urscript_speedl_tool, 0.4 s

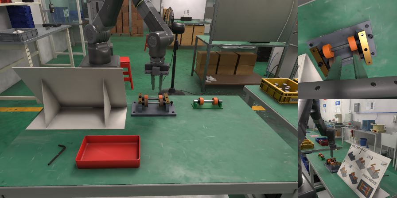R 47 382 859, 2 100 -2, 98 -3 -19, 24. Base. Camera 504, 1 46 89, 100 -2 0

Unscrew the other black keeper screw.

speedl(in_tool([-0.034, -0.077, 0.000, 0.01, 0.00, 1.95]), a=5)
rq_move(199)
set_base([0.000, 0.000, 0.000])
